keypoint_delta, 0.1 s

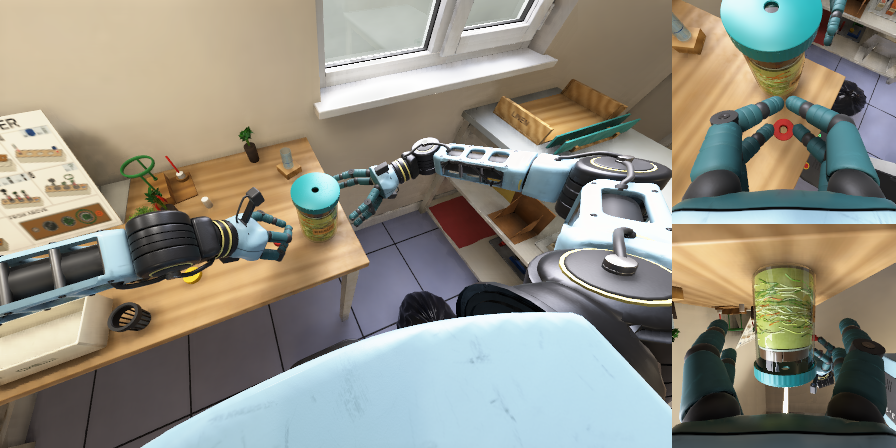R 30 460 375, -88 38 -30, 32 -1 -95, 112, tips 19 -66 131, 19 66 131, -19 66 131, -19 -66 131. L -117 415 246, 44 74 51, 76 0 -65, 1, tips 18 9 128, 19 -8 127, -19 -18 131, -19 17 131. Base. Camera 557, 0 84 54, 100 0 0

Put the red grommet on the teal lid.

R500500500t500500500i500500500m500500500r500500500 L525432520485501514490501506t500500499i500500500m500511496r500489496 B500500500
